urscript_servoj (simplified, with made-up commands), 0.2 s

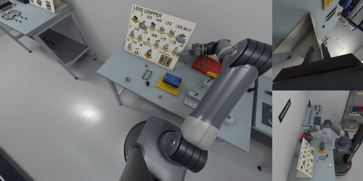R joints 0 59 56 60 92 94, 592 196 104, -25 86 -44, -86 0 50, 28. Torso joints 457. Base. Head 30 64. Camera -5 185 611, 38 22 -90, 50 -87 0
servoj([-0.0046, 1.0307, 0.9858, 1.0460, 1.6054, 1.6459])
rq_move(190)
set_torso([0.457])
set_base([0.000, 0.000, 0.0000])
set_head([0.5253, 1.1182])

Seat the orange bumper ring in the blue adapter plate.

servoj([-0.0042, 1.0303, 0.9895, 1.0453, 1.6046, 1.6441])
rq_move(254)
set_base([0.000, 0.000, 0.0005])
set_head([0.5230, 1.1170])
